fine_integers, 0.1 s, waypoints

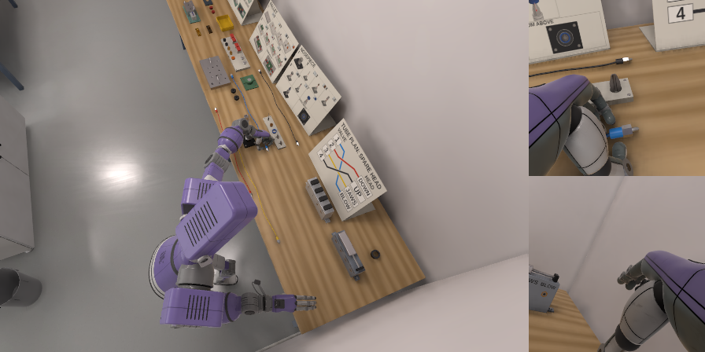R 430 -109 130, 74 14 -66, 67 -9 73, 96, tips 15 -12 123, 21 106 124, 4 106 125, -13 107 122. L 249 691 3, 24 -37 -90, -83 -56 1, 16, tips 17 -25 107, 17 -68 108, 6 -43 75, -10 -40 66. Base. Camera 253 -253 1514, 0 45 -89, 100 5 2
43025,-10908,13045,18006,17487,9553,9600,1499,-1209,12305,2109,10572,12421,398,10639,12530,-1252,10677,12160,24859,69145,274,25255,-13466,5800,1586,1711,-2501,10662,1709,-6829,10751,626,-4346,7456,-988,-4026,6645,0,0,0

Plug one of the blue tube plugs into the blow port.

42998,-10910,12972,18037,17500,9541,9600,1492,-1200,12307,2112,10562,12425,393,10631,12533,-1256,10666,12164,25190,68662,-912,25280,-13475,5806,1604,1711,-2461,10657,1666,-6826,10739,700,-4360,7435,-989,-4036,6578,14,-8,-4
